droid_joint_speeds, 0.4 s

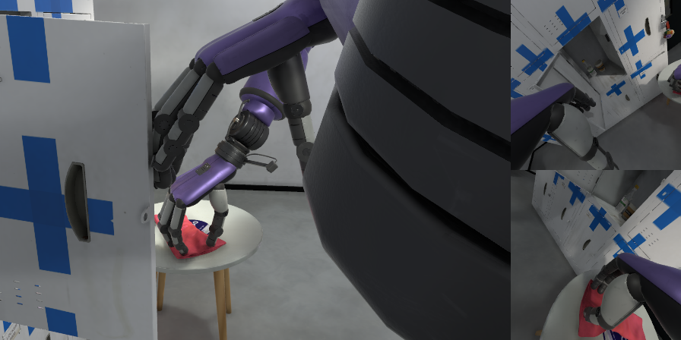R joints -43 127 19 112 22 -16 85, 759 -467 429, 1 -3 -100, 91 42 0, 56, tips 26 41 217, 37 123 219, 7 124 219, -22 124 213, -48 127 192. L joints 113 17 -74 121 -116 109 -85, 662 3 815, 0 0 -100, -100 0 0, 168, tips 26 18 216, 37 -182 218, 7 -183 219, -22 -184 213, -49 -181 180. Torso joints 131. Camera 681 562 1010, -6 -94 -33, -100 5 6

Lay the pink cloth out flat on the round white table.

[0.30, -0.14, -0.21, -0.09, -0.14, 0.42, -0.04, 0.64, 0.001, 0.000, 0.000, 0.000, -0.004, 0.000, 0.000, 0.000, 0.000, 0.000, 0.000, 0.000, 0.000, 0.000, 0.000, 0.00, 0.00, 0.00, 0.00, 0.00, 0.00, 0.00, 0.00, 0.000, 0.000, 0.000, 0.000, 0.000, 0.000, 0.000, 0.000, 0.000, 0.000, 0.000, 0.000, 0.000, 0.000, 0.000, 0.000]
